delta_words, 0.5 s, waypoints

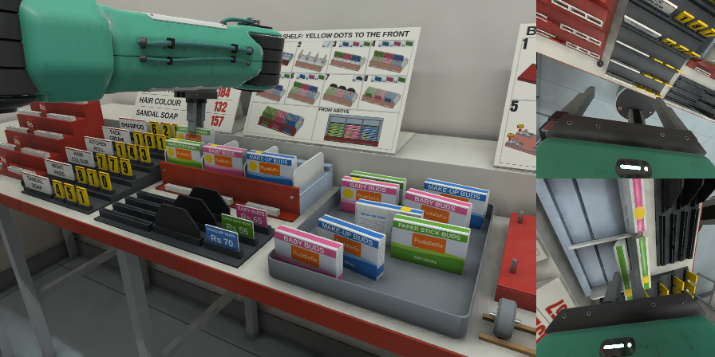R -198 255 1001, -11 98 -17, -52 -20 -83, 18. L -585 125 996, 0 100 0, 95 0 -33, 110. Base. Camera 1226, -2 38 93, 100 5 0

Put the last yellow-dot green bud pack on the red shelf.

R left 2 down 22 near 4 tipaway 0 close 4 L right 0 B500500500
